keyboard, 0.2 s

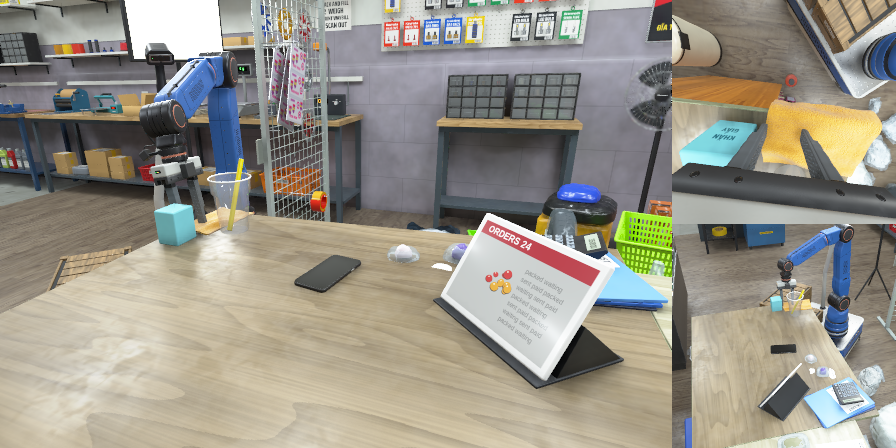R -391 371 1082, 16 98 -7, 40 0 92, 61. Camera 387, -1 33 94, 100 2 0

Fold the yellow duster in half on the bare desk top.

> d1 x10
